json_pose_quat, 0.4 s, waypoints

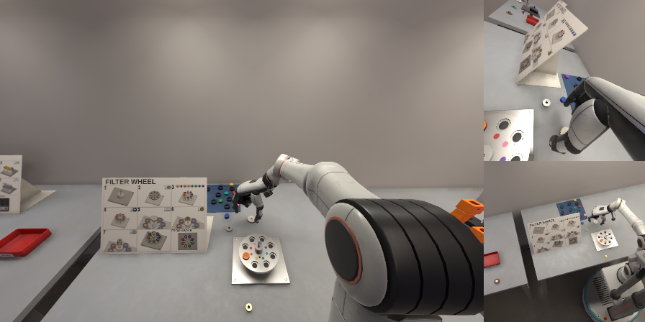R 558 121 85, -10 6 -99, 55 83 0, 54, tips 21 14 177, 21 118 178, 9 62 105, -14 57 93, -30 56 84. Base. Camera 32 154 629, 88 -2 -47, -3 -100 0
{"arm": {"position": [0.558, 0.121, 0.085], "rotation": [0.055, -0.288, -0.956, -0.014], "gripper": 0.054, "thumb": [0.021, 0.014, 0.177], "index": [0.021, 0.118, 0.178], "middle": [0.009, 0.062, 0.105], "ring": [-0.014, 0.057, 0.093], "little": [-0.030, 0.056, 0.084]}, "base": [0.000, 0.000, 0.000]}

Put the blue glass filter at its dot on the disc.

{"arm": {"position": [0.577, 0.149, 0.073], "rotation": [0.108, -0.354, -0.928, -0.044], "gripper": 0.031, "thumb": [0.022, 0.029, 0.159], "index": [0.024, 0.097, 0.156], "ring": [-0.014, 0.057, 0.094]}}
